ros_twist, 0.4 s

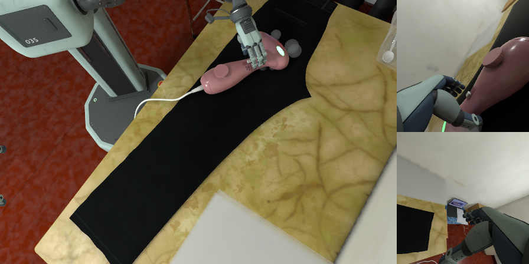R 562 21 381, 0 0 -100, 100 0 0, 81, tips 13 -10 103, 18 89 104, 3 90 105, -11 90 102. L 247 565 71, 32 8 -94, -92 -21 -33, 62, tips 13 -2 105, 18 -76 105, 3 -77 105, -10 -77 102. Camera 741 420 856, -35 -6 -93, 18 98 -13

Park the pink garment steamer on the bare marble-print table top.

right_twist: {linear: {x: 0.000, y: 0.000, z: 0.000}, angular: {x: 0.00, y: 0.00, z: 0.00}}
right_gripper: {position: 0.081}
right_thumb: {thumb_x: 0.000, thumb_y: 0.000, thumb_z: 0.000}
right_index: {index_x: 0.000, index_y: 0.000, index_z: 0.000}
right_middle: {middle_x: 0.000, middle_y: 0.000, middle_z: 0.000}
right_ring: {ring_x: 0.000, ring_y: 0.000, ring_z: 0.000}
left_twist: {linear: {x: -0.046, y: 0.011, z: 0.094}, angular: {x: -0.01, y: -0.02, z: 0.00}}
left_gripper: {position: 0.062}
left_thumb: {thumb_x: 0.000, thumb_y: 0.000, thumb_z: 0.000}
left_index: {index_x: 0.000, index_y: 0.000, index_z: 0.000}
left_middle: {middle_x: 0.000, middle_y: 0.000, middle_z: 0.000}
left_ring: {ring_x: 0.000, ring_y: 0.000, ring_z: 0.000}
